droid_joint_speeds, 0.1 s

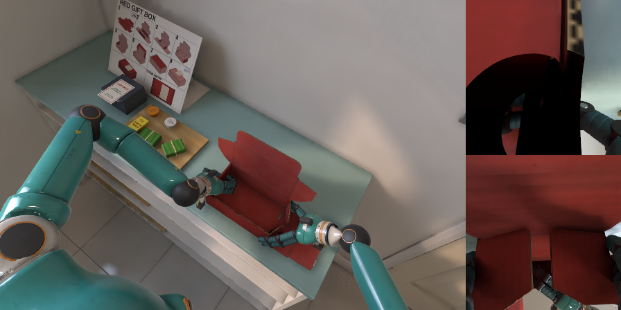R joints 74 60 -61 90 124 -53 -158, 513 -78 850, -5 77 -63, -100 -6 1, 126, tips 0 -77 144, 12 73 147, -12 76 145. L joints 90 59 -88 124 23 -76 16, 541 140 844, 74 -1 -67, -4 100 -6, 12, tips 0 15 130, 12 -14 131, -12 -14 131. Torso joints 430. Base. Camera 158 -110 1645, 49 29 -82, 59 -80 7

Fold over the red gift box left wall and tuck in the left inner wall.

[0.00, 0.01, 0.00, 0.03, -0.01, 0.01, 0.01, 0.06, 0.000, -0.029, -0.008, 0.000, 0.016, -0.006, 0.000, 0.019, -0.003, 0.15, 0.10, 0.12, 0.04, 0.48, 0.09, -0.17, 0.91, 0.000, 0.000, 0.000, 0.000, 0.000, 0.000, 0.000, 0.000, 0.000, 0.001, 0.000, 0.000, 0.00]
